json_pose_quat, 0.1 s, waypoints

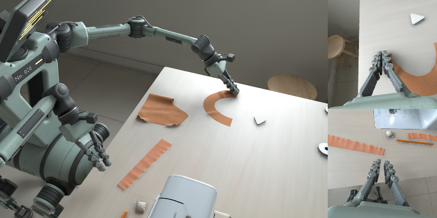R 468 -153 65, 59 -16 -79, -27 -96 0, 12. L 763 408 21, 67 4 -74, 6 -100 0, 1. Camera 833 -577 768, -27 69 -67, 93 37 1
{"right": {"position": [0.468, -0.153, 0.065], "rotation": [0.042, 0.938, -0.129, 0.319], "gripper": 0.012}, "left": {"position": [0.763, 0.408, 0.021], "rotation": [0.009, -0.933, -0.026, -0.359], "gripper": 0.001}}

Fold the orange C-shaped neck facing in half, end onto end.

{"right": {"position": [0.469, -0.152, 0.065], "rotation": [0.035, 0.938, -0.125, 0.320]}, "left": {"position": [0.762, 0.407, 0.035], "rotation": [0.012, -0.935, -0.031, -0.352], "gripper": 0.000}}
